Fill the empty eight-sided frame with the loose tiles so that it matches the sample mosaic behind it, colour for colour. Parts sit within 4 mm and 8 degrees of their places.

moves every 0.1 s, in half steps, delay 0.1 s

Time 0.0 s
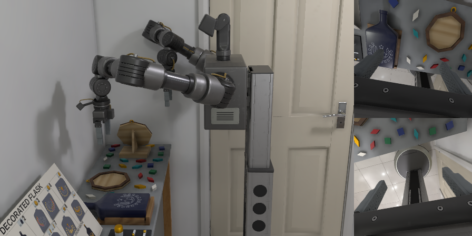C517 R486625717500600500508500600110e468546775 L423638630500600500508500600110e461561584

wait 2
R500500500500504500500
R500500497500510500500
R500500494500518500500
R499498493500526500500
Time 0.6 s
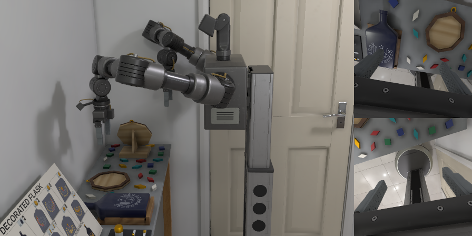C517 R486625716500600500515500599110e468546774 L423638630500600500508500600110e461561584

R497498491500534500500
R496500490500540500500
R497500489500546500500e502494490
R497498486499552499500e503492489
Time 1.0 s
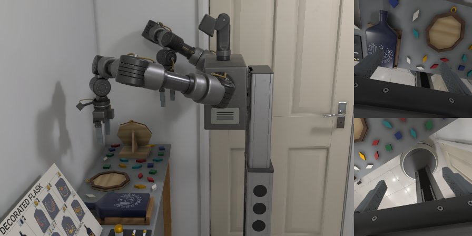C517 R485625714500600500542500591110e468545772 L423638630500600500508500600110e461561584

R496498484501558499500e503494489
R495500486501562499500e500496486
R495500483500568500500e500494486
R493498482500572500500e502492484
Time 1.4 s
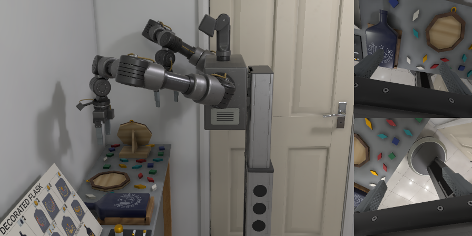C517 R484625710501600500578499562110e468544769 L423638630500600500508500600110e461561584

R493500482500574500500e502496484
R493498482500576500500e502496484
R493498482500580500500e502494482
R492500480500582500500e503494480
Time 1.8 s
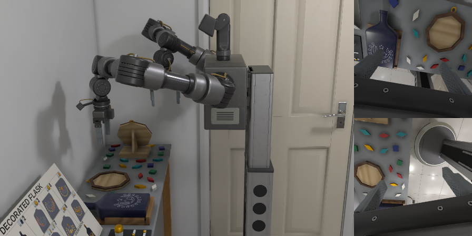C517 R483625706502600500599498511110e468543766 L423638630500600500508500600110e461561584

R492502480501582501500e503494480
R492500480503580500500e503496480
R492498480500580500500e502494482
R492500480500580500500e503494483
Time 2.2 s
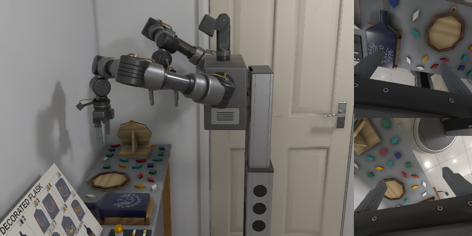C517 R481625702502600500589499454110e469542762 L423638630500600500508500600110e461561584

R492502483501578501500e503494483
R492502483501572501500e503496483
R492500483500568500500e503496486
R492500486500564500500e502496487
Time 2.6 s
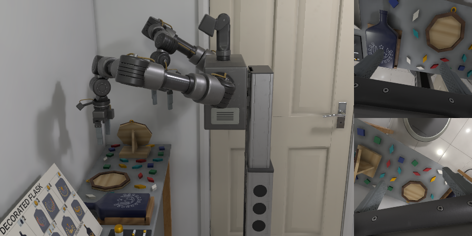C517 R479625698501600500552499415110e470541758 L423638630500600500508500600110e461561584

R493500487500560503500e502496487
R493500487500554503500e502498487
R494500489500548500500e503498489
R494500491500540500500e503498492
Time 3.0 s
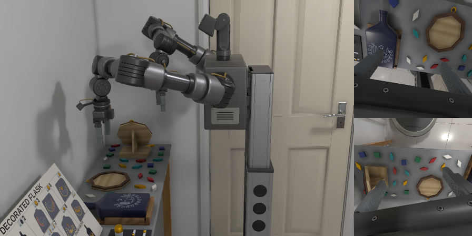C517 R477625695501600500514500401110e470540755 L423638630500600500508500600110e461561584

R496500493500534500500e502498493
R497500494500526500500e502498493
R497500497500518500500
R499500499499510501500
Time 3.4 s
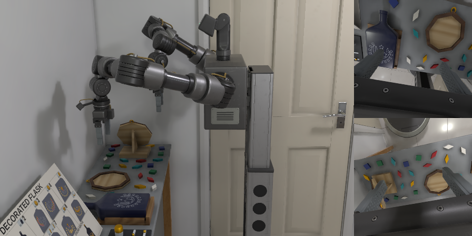C517 R476625694501600500494500400110e470540754 L423638630500600500508500600110e461561584

hold
hold
R500500500
B500500503
B500500509
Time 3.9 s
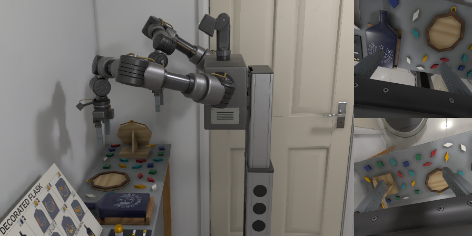C517 R476625694500600499493499400110e470540754 L423638630500600500508500600110e462561584

B500500517
B500500525
R501500496 L503500497 B500500532
B500500539
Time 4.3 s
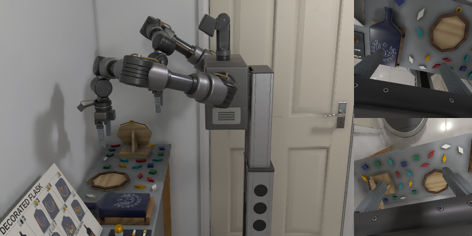C517 R476625689500600499498499400110e466540748 L427638623500600500502500600110e469561577

B500500545
L500498497 B500500552
B500500558
B500500562
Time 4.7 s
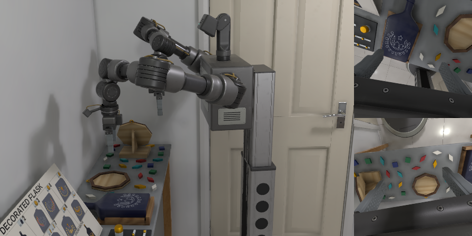C517 R478625677500600499512499401110e459540733 L438638604500600500488500599110e488561565

B500500569
L503500500 B500500572
L503500500 B500500577
B500500579
